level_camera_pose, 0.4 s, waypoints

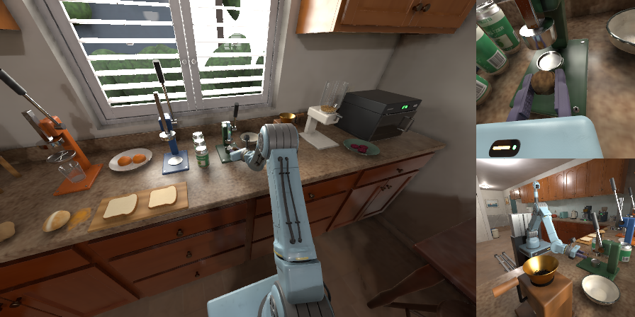R -9 506 776, -53 18 83, 84 1 54, 29. Camera 569, 0 59 80, 100 0 0
R498627444447518583584501554029

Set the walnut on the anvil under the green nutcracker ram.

R492627453447517583584501554000
